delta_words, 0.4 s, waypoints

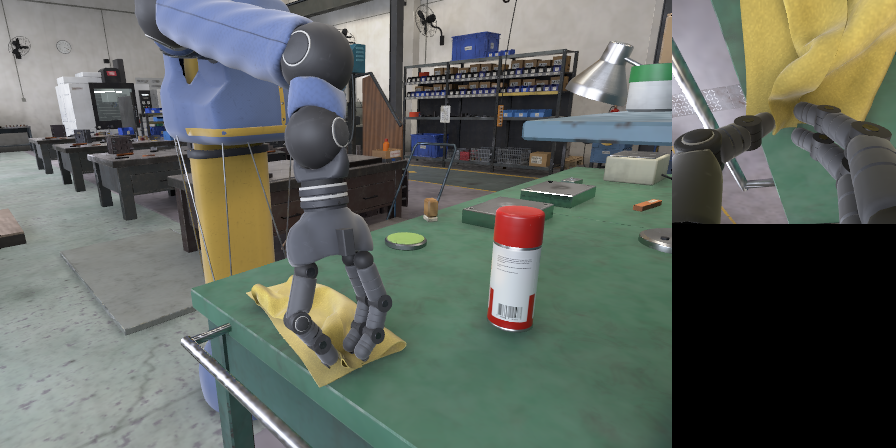R 1 294 466, 10 98 -17, 87 0 49, 18, tips 0 -21 177, 15 19 178, -15 19 178. Camera 1175, -1 28 96, 100 3 0

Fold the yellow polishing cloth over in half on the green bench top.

R left 1 up 15 away 3 open 1t500500500m500500500
